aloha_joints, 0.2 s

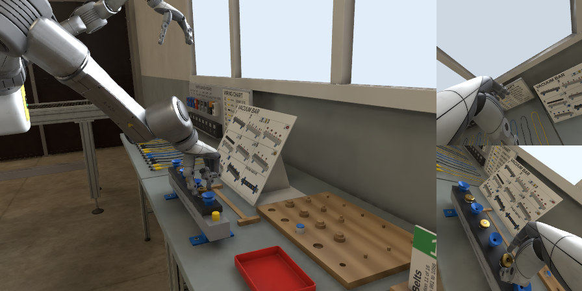R joints 8 104 -48 120 53 -14 38, 476 -524 99, -1 0 -100, 96 29 -1, 22, tips 14 24 134, 17 77 136, 7 48 80, -11 44 71. L joints 111 36 -67 69 -102 90 -124, 674 -29 506, 0 0 -100, -100 0 0, 104, tips 9 10 133, 25 -112 135, 6 -113 135, -11 -113 131. Torso joints 758. Camera 85 -1242 415, 51 82 -24, 84 -54 -5
[1.933, 0.637, -1.163, 1.211, -1.785, 1.570, -2.160, 1.00, 0.009, 0.010, 0.133, 0.025, -0.112, 0.135, 0.006, -0.113, 0.135, -0.011, -0.113, 0.131, 0.146, 1.821, -0.846, 2.094, 0.920, -0.244, 0.666, 0.21, 0.014, 0.024, 0.134, 0.017, 0.077, 0.136, 0.007, 0.048, 0.080, -0.011, 0.044, 0.071, 0.758]

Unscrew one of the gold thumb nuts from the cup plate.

[1.936, 0.636, -1.162, 1.207, -1.783, 1.572, -2.164, 1.00, 0.009, 0.010, 0.133, 0.025, -0.112, 0.135, 0.006, -0.113, 0.135, -0.011, -0.113, 0.131, -0.099, 1.782, -0.617, 2.113, 0.520, -0.391, 1.204, 0.21, 0.015, 0.024, 0.134, 0.017, 0.077, 0.136, 0.007, 0.048, 0.080, -0.011, 0.044, 0.071, 0.756]
